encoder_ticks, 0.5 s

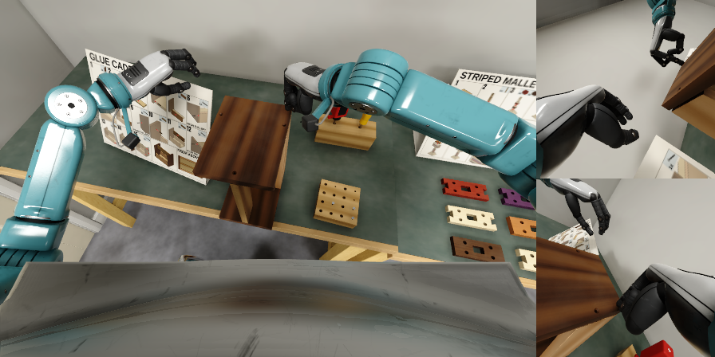R joints 57 36 -66 118 30 -64 50, 476 -47 1101, 20 19 -96, 85 45 27, 0, tips 21 44 80, 17 46 124, 6 44 74. L joints 17 29 -7 106 83 -41 -60, 531 175 1127, 63 -42 -65, -32 62 -72, 21, tips 15 -29 124, 21 -64 126, 4 -65 125. Torso joints 442. Base. Head 0 62. Camera 91 -1 1480, 47 0 -88, 0 -100 0
2702,2460,1295,3396,2391,1317,2621,0,21,44,80,17,46,124,6,44,74,2236,2382,1965,3249,2994,1579,1370,21,15,-29,124,21,-64,126,4,-65,125,442,0,0,2048,2048,2755

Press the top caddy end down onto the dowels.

2711,2455,1271,3377,2401,1316,2623,0,21,45,80,15,56,126,6,44,74,2242,2383,1964,3245,2994,1577,1373,21,15,-28,125,21,-64,126,4,-65,125,440,0,0,2048,2049,2754
